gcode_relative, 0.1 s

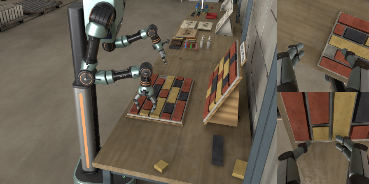R 300 -248 926, 0 0 -100, 98 -18 0, 66, tips 0 -41 145, 12 41 147, -12 42 147. L 399 292 1009, 39 14 -91, 16 -98 -8, 102, tips 0 60 146, 12 -59 147, -12 -59 147. Base. Camera 381 -1644 1791, -8 87 -48, 100 9 0

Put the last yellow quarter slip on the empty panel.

T1 G91 G1 X4.9 Y-21.6 Z0.1 A-0.1 B0.0 C2.3 S66.4
T2 G91 G1 X0.0 Y0.0 Z0.0 A0.0 B0.0 C0.0 S102.0
